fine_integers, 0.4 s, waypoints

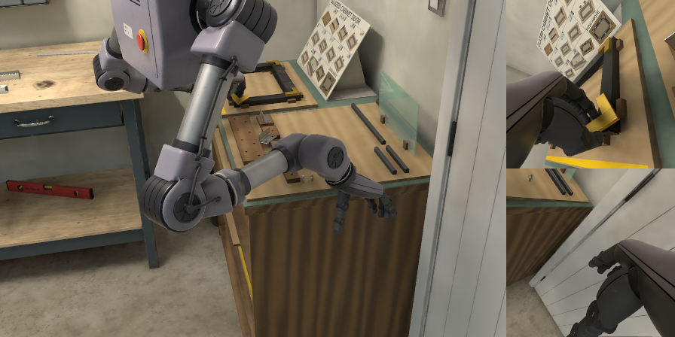R 257 -318 93, -1 -10 -100, 100 5 -2, 96, tips 15 -12 123, 26 105 124, 5 106 125, -16 106 122, -40 102 103. L 407 530 57, 17 39 -90, -97 -10 -22, 18, tips 15 -31 125, 22 -63 126, 5 -64 126, -11 -40 66, -27 -37 60. Base. Camera -446 -1110 843, 42 75 -51, 86 -51 -4
25689,-31828,9329,21247,22288,-1208,9600,1502,-1198,12309,2592,10543,12444,500,10619,12530,-1610,10618,12174,-3972,10202,10318,40749,53009,5667,-20569,17754,1864,1750,1524,-3098,12461,2191,-6340,12553,500,-6355,12556,-1132,-4029,6599,-2701,-3745,5960,0,0,0

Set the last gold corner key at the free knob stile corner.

25673,-31772,9308,21244,22310,-1130,9600,1500,-1194,12310,2592,10539,12445,500,10616,12531,-1610,10615,12175,-3972,10200,10320,40698,53145,5510,-20574,17746,1865,6,1661,-4861,11912,2121,-5398,12311,500,-5461,12222,-1132,-4029,6349,-2701,-3745,5760,-2,-7,-1
